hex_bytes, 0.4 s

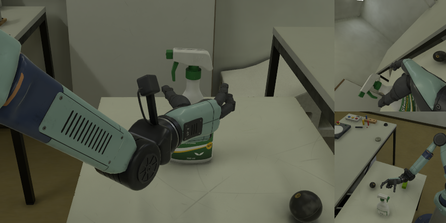R 56 326 678, -1 1 100, 100 3 1, 96, tips 15 -9 124, 24 102 125, 6 102 125, -10 40 66, -21 39 60. Camera 1268, 0 48 88, 100 -1 0

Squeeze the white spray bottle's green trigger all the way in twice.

7FB7FC826800800800003800800800800800800800800800800800800800800800
